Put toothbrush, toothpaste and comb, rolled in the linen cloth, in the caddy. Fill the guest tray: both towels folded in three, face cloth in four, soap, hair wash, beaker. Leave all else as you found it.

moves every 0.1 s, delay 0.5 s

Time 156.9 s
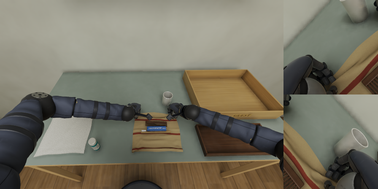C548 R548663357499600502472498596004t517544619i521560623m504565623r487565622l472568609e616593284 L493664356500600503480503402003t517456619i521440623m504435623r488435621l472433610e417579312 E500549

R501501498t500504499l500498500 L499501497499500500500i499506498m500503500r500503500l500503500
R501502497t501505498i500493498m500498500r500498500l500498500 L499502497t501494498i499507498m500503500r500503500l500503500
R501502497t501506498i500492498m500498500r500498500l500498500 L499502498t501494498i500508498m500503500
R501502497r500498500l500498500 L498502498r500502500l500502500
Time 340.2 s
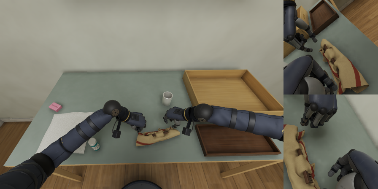C548 R539648335500600500425500566014t515526625i515568625m506543574r490540566l479539559e625576285 L497651325500600501400500491000t508455623i518454624m506457574r491460566l479461559e413618275 E500549

R495502493500516500500 L501505493
R495503493500516500500 L501507494
R495504494500516500500 L501508495
R496504495500516499500 L501508496
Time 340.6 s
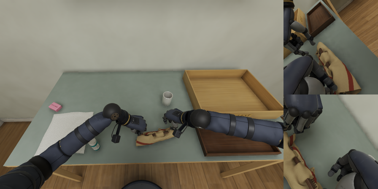C548 R537647332500600500444500583015t515526625i515568625m506543574r490540566l479539559e623582283 L497651320500600501400500492000t508455623i518454624m506457574r491460566l479461559e413618273 E500549

R498503496500514499500 L500508498
R499503498500509500500e494505503 L500508499t509479493i503517492m500500498r499499498l500500498
R500504499 L500508499m500500497r500500497
R500504499 L500510500m500500497r500500497l501500497
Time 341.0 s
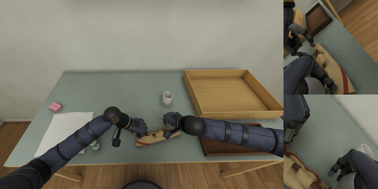C548 R535648329499600500466500594015t515526625i515568625m506543574r490540566l479539559e620589283 L498654318500600501400500492000t508455623i518454624m506457574r491460566l479461559e413619271 E500549

R500504498 L500511500m500500497r500500497
R500504499 L500510500m500500497r500500497l501499498
R500503500 L500509500m500500497r500500497l500500498
R500502500 L500507500m500500497r500500497l500500498
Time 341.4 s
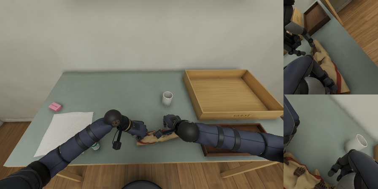C548 R534650328499600500483500598015t515526625i515568625m506543574r490540566l479539559e617592284 L498658317500600501400500492000t508453623i518456623m506456573r490460565l479461558e413620269 E500549

R500502500 L500505500m500500497r500500497l500500498
Lm500500497l500499498
Lm500500497r500499498l500499498
Lm500500497l500499498
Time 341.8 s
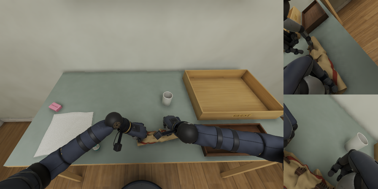C548 R534652328499600500483500598015t515526625i515568625m506543574r490540566l479539559e617593283 L498662317500600501400500492000t508451623i518457623m506455571r490460562l479460555e413621268 E500549

Lm500500497
Lm500500497r499499499l500499499
Rt501499499
Lr499499499
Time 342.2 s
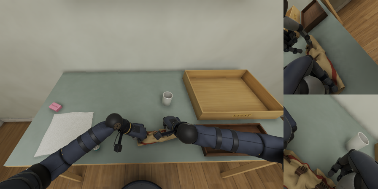C548 R534652328499600500482500598015t515526625i515568625m506543574r490540566l479539559e617593283 L498663317500600501400500492000t508451622i518457623m506454568r490460558l479460553e413621268 E500549

Lm500501498r500499499
Lr500498499
Rt500500501
hold
Lm500501498
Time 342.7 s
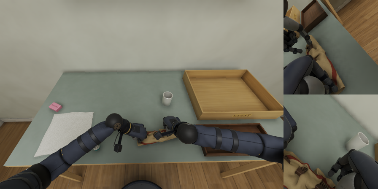C548 R534652328500600500482500598015t515526624i515568625m506543574r490540566l479539559e617593283 L498663317500600501400500492000t508451622i519458623m506454565r490459557l478458551e413621268 E500549

hold
Rt499501500
hold
hold
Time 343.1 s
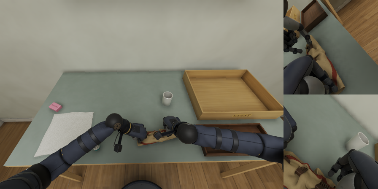C548 R534652328500600500482500598016t516525624i515568625m506543574r490540566l479539559e617593283 L498663317500600501400500492000t508451622i519458623m506454565r490457556l478458551e413621268 E500549

hold
hold
hold
hold
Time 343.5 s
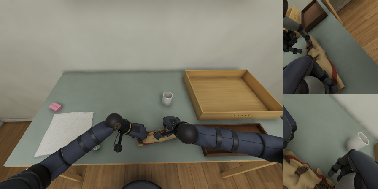C548 R534652328500600500482500598015t515526625i515568625m506543574r490540566l479539559e617593283 L498663317500600501400500492000t508451622i519458623m506454564r490457556l478458551e413621268 E500549

hold
hold
hold
hold
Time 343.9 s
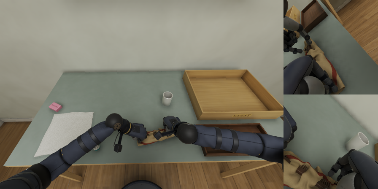C548 R534652328500600500482500598015t515526625i515568625m506543574r490540566l479539559e617593283 L498663317500600501400500492000t508451622i519458623m506454564r490457556l478458551e413621268 E500549

hold
hold
hold
hold
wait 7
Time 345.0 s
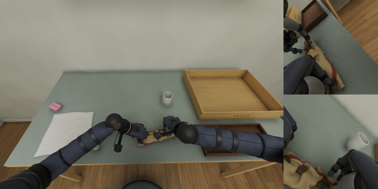C548 R534652328500600500482500598015t515526625i515568625m506543574r490540566l479539559e617593283 L498663317500600501400500492000t508451622i519458623m506454564r490457556l478458551e413621268 E500549

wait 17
R500500499503500500500
R500500497506500501500t500499500i500501500
R500502494510501501500
R500503494513502502500
R500504496509501502500
R500505499
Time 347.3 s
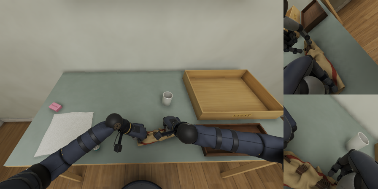C548 R534652328499600502482498598015t515526625i515568625m506543574r490540566l479539559e617593283 L498663317500600501400500492000t508451622i519458623m506454564r490457556l478458551e413621268 E500549

R500506500501500500500 L500502501
R500505501
R500503500 Lt509483494
hold
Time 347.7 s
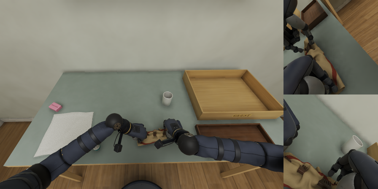C548 R534653326497599516484483597016t515525625i515568625m506543574r490540566l479539559e618596278 L498663317500600501400500492000t508451622i519458623m506454564r490457556l478458551e413621268 E500549

hold
hold
Rt500503500i499497500 Lt509481493i502514492
Rt501506499i500495499r500500499
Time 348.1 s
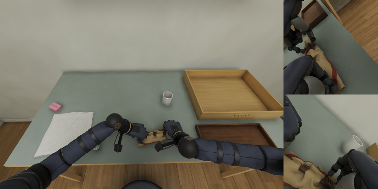C548 R534655326497598517484483597016t515525625i515568625m506543574r490540566l479539559e617597277 L498663317500600501400500492000t508451622i519458622m506454564r490457556l478458551e413621268 E500549

Rt500502500i500497500r499500500
Rt501506499i501494499r500500499
Rt500502500i500499500r500500501
Rt500503499i500497499r501500500
Rt500510497i501491497m500500498r500500498l500500498
Rt501517495i502484495m500500497r500500497l501500497
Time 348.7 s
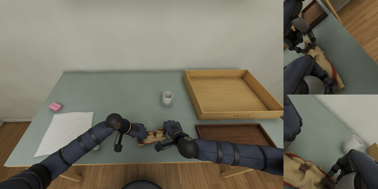C548 R534655326497598517484483597011t515529624i515565625m506543574r490540566l479539559e617597277 L498663317500600501400500492000t508451623i519459622m506453564r490457556l478458551e413621268 E500549

Rt502518494i503484494m500500497r500500497
Rt501514495i502487495m500500497r500500497l501501497
Rt501507498i501493498m500500497r500500497
Rt500502499i500499500m500500497r500500497l500500498 Li502513493
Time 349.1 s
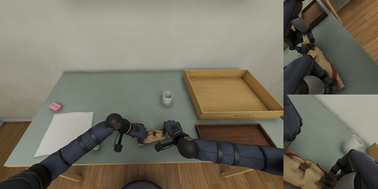C548 R534655326497598517484483597006t515532624i516562624m506543574r490540566l479539559e617597277 L498663317500600501400500492000t508451623i519459622m506453564r490457556l478458551e413621268 E500549

Rt500504499i500497500m500500497r500501497l500501498
Rt500506498i500496499m500500497
Ri501495499m500501498
Rt500501500i500499500r499501499
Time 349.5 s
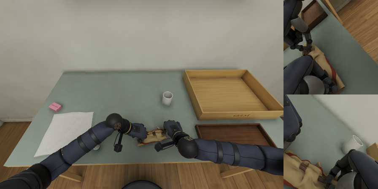C548 R534655326497598517484483597000t516542621i517552621m506543570r490540562l479540555e617597277 L498663317500600501400500492000t508450623i519459622m506453564r490457556l478458551e413621268 E500549

Rt500497501i500502501m500500501r499501501l500500501
Rt500493503i499507503m500499509r500499507l500498507
Rt500498501i500502501m500499507r500499506l500498505
Rm500500503r500499503l500499502
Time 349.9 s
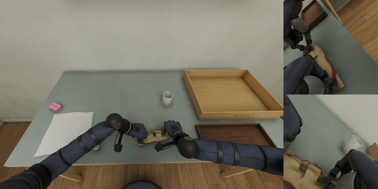C548 R534655326497598517484483597000t516543621i517551622m506543566r490541559l479541553e617597277 L498663317500600501400500492000t508450623i519458622m506453564r490457556l478458551e413621268 E500549

Rt500504500i500496499m500501498r500500499
Rt500502500r500500498l501501498
Rm500500498
Rt500502499i500496499
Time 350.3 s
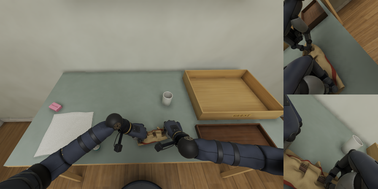C548 R534655326497598517484483597000t516539623i517555624m507543571r490541563l479539557e617597277 L498663317500600501400500492000t508450623i519458622m506453564r490457556l478458551e413621268 E500549

hold
hold
R502501501t500502500
R504500501
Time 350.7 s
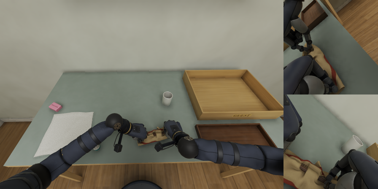C548 R534655326497598517484483597000t516541623i516554624m507544571r490540563l479540557e617597277 L498663317500600501400500492000t508450623i519458622m506453564r490457556l478458551e413621268 E500549

R506500501
R508500502
R511500502t500502499i500497499
R512499502
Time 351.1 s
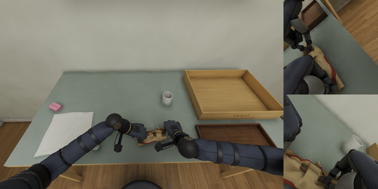C548 R534655326497598517484483597000t516542622i517553624m507543570r490540562l479540556e618597277 L498663317500600501400500492000t508450623i519458622m506453564r490457556l478458551e413621268 E500549

R512499502
R512498502
R513498502t500503499i500497499r500501499
R513498502t500499502i500500502m500500505r500500504l500499503
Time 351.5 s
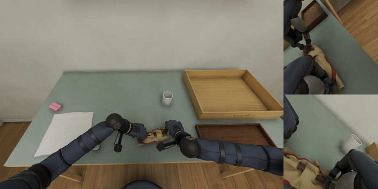C548 R537655327497598517484483597000t516543623i517552624m507543570r490540562l479540556e620595275 L498663317500600501400500492000t508450623i519458622m506453564r490457556l478458551e413621268 E500549

R511498502
R509499502t500501501i500497500
R506499502t501506498i501492497m500500501r500500501e504493500
R505500501t502515495i503484494m500500497r500500497l500501498
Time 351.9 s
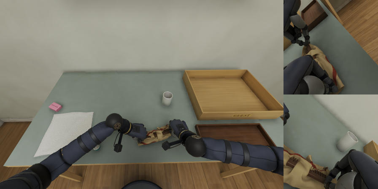C548 R542654327497598517484483597000t515542623i517552624m507543570r490540562l479540556e624591273 L498663317500600501400500492000t508450623i519458622m506453564r490457556l478458551e413621268 E500549

Rt502522491i504478490l501500497
Rt503522491i504478490m500500497r500500497l501501497
Rt503521491m500500497r500500497l501501498
Rm500500497r500500497l500500498
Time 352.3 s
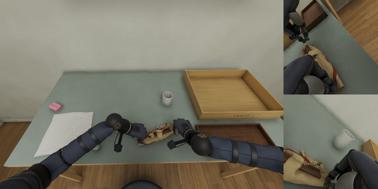C548 R547654328497598517484483597000t515540625i516553626m507543574r490540566l479539559e626588271 L498663317500600501400500492000t508450623i519458622m506453564r490457556l478458551e413621268 E500549

Rm500500497r500500497l500500498
Ri504478490m500500497r500500497l500500498
Rm500500497l500501498
Rt504520491i504479490m500500497r500501497l500501498
